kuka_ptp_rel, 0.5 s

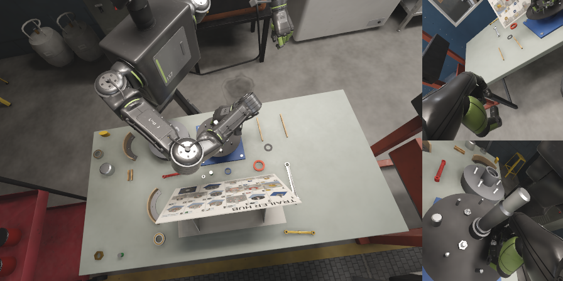R joints 82 13 -102 95 114 -94 -115, 309 -33 921, 1 -1 -100, -96 -29 -1, 2, tips 14 34 106, 20 59 107, 6 43 71, -10 40 62, -21 39 56. L joints 54 111 -68 122 118 -42 -41, 319 403 1014, 0 1 -100, -76 65 0, 8, tips 18 -30 106, 18 -63 108, 7 -43 74, -10 -40 66, -22 -39 60. Torso joints 474. Base. Camera 580 -361 1761, -31 27 -91, 83 55 -11

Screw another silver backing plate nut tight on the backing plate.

R: PTP_REL {A1 -1.19, A2 9.39, A3 2.01, A4 4.85, A5 2.06, A6 14.54, A7 21.68}
R: GRIP(1.4)
R: SET_thumb({thumb_x -5.4, thumb_y -16.0, thumb_z 7.6})
R: SET_index({index_x -0.9, index_y 12.4, index_z 5.7})
R: SET_middle({middle_x 0.0, middle_y -0.2, middle_z 0.2})
R: SET_ring({ring_x 0.0, ring_y -0.5, ring_z -0.5})
R: SET_little({little_x -0.7, little_y 0.1, little_z 0.9})
L: PTP_REL {A1 0.16, A2 -0.11, A3 -0.34, A4 -0.56, A5 0.52, A6 -0.14, A7 -0.76}
L: GRIP(7.4)
SET_base({forward 0.1, left -0.3, turn_left -0.05})
